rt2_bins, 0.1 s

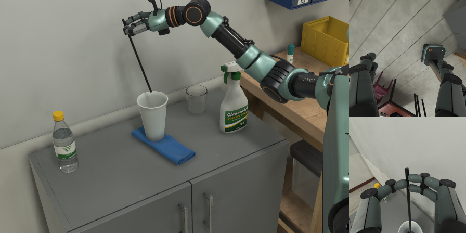R 721 -526 415, 96 0 -29, 0 -100 0, 1, tips 0 -10 129, 12 9 130, -12 9 130. L 401 578 460, 0 0 -100, 0 -100 0, 126, tips 0 75 145, 12 -74 147, -12 -74 147. Camera 222 686 979, 23 -79 -57, -97 -26 -3

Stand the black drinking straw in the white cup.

0 127 128 118 128 128 128 255 128 128 128 128 128 128 128 128 128 128 128 128 128 128 128 0 128 128 128 128 128 128 128 128 128
